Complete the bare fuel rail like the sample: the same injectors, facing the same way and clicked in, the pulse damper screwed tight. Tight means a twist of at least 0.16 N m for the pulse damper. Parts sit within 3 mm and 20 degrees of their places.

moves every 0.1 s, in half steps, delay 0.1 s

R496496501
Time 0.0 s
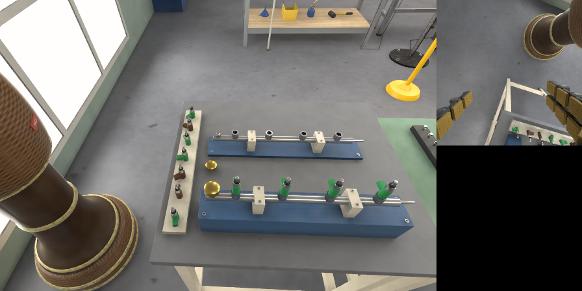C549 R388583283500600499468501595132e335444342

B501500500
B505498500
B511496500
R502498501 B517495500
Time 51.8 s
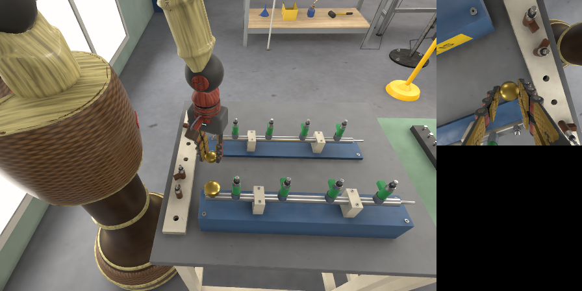C549 R488633361502600499404502529034e450466368

R507448535501414502500
R509472543501404502500
R511490551501400502500
R512496555500402500500
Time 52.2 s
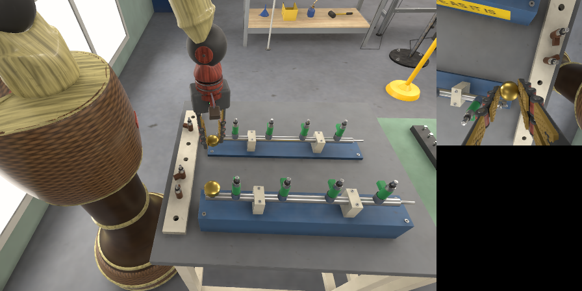C549 R490626370501600500407501463034e447461374

R509498551502402499500
R508496546502402499500
R505496536502410499500
R505496526502420499500
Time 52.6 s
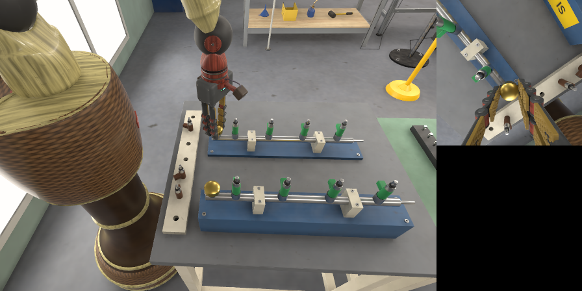C549 R492626379500600500446500416034e448462378

R502496516502444499500
R502496508502468499500
R501496502499486498500
R498496501
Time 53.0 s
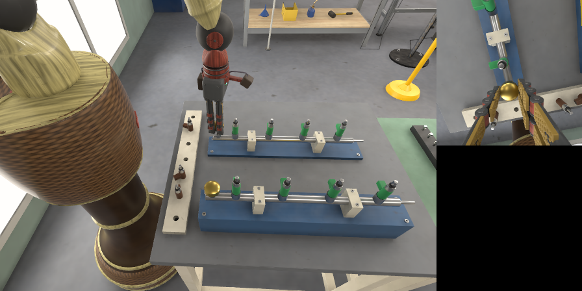C549 R493626382500600501479501402034e449462380

R496496501500500500500
hold
hold
hold
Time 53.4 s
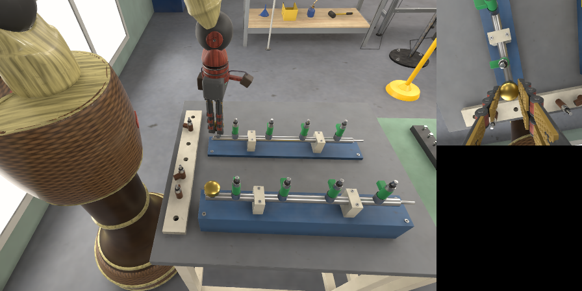C549 R493626382500600501479501402034e448462381

hold
R499498498
hold
hold
R498496499
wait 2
R498500501
R498504501
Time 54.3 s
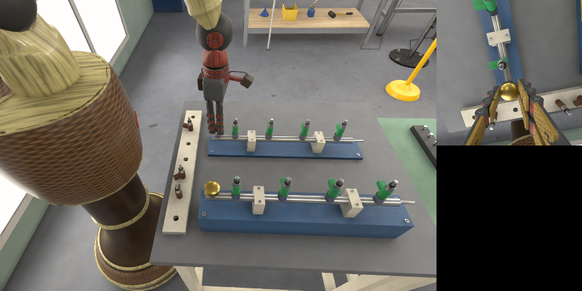C549 R493626382500600501479501402034e449462380

R498508501
R496508499
R496508499
R496506499
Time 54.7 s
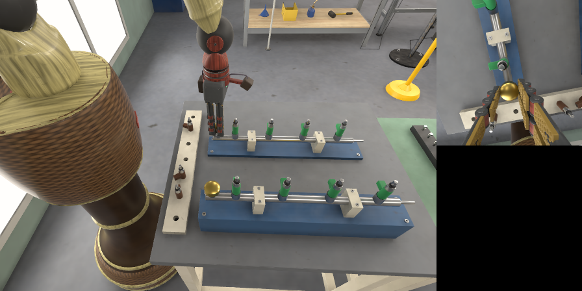C549 R493628382500600501479501402034e450463381

R498504501
R498502501
hold
hold
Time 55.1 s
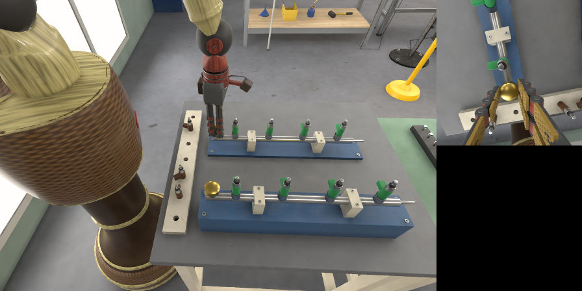C549 R492629382500600501479501402034e451464381

R498500501500548500500
R498500499500600500500
R498500499500624500500
R498500499500624500500
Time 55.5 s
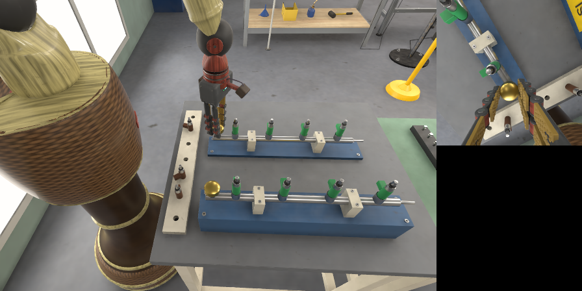C549 R493629382501600501439501421034e451464381

R498500499500624500500
R498500499500626500500
R498500499500626500500
R498500499500626500500
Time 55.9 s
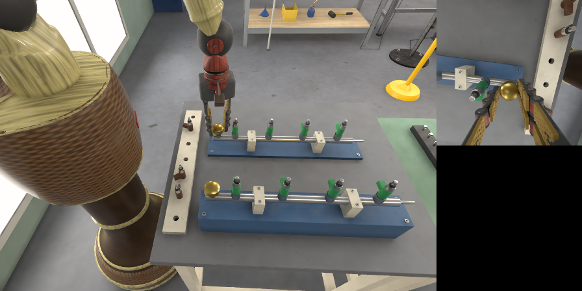C549 R494629381501600500400501509034e451464381

R498500499500626500500
R498500499500626500500
R496500499500626500500
R496500499500626500500
